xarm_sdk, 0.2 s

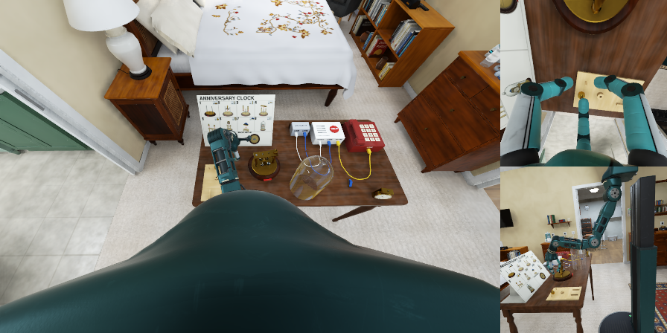R 553 68 138, 0 -1 -100, -92 40 0, 39, tips 0 -28 152, 24 14 153, -24 14 153. Base. Head -3 62. Camera 94 -4 877, 46 -2 -89, -5 -100 0
arm.set_servo_cartesian([552.6, 67.8, 137.5, -179.8, -0.3, -113.4])
arm.set_gripper_position(225)
arm.move_thumb(0.0, -27.9, 151.9)
arm.move_index(24.1, 13.9, 152.6)
arm.move_middle(-24.1, 13.9, 152.6)
base.move(0.0, 0.0, 0.0)
head.move(-3.0, 62.4)

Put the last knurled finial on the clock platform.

arm.set_servo_cartesian([549.9, 121.8, 114.4, -180.0, 0.2, -103.3])
arm.set_gripper_position(226)
arm.move_thumb(0.0, -27.5, 151.9)
arm.move_index(23.9, 14.1, 152.6)
arm.move_middle(-24.0, 13.7, 152.2)
